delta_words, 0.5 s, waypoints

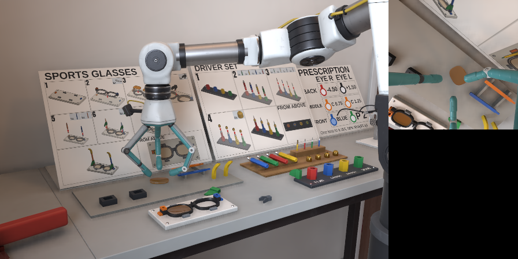R -81 358 912, 1 100 -1, 79 0 62, 48, tips 0 -30 167, 26 15 168, -26 15 168. Camera 369, 0 24 97, 100 0 0

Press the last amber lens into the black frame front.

R left 4 down 13 away 14 cw 2 tipleft 1 close 1t500500500i500500500m500500500
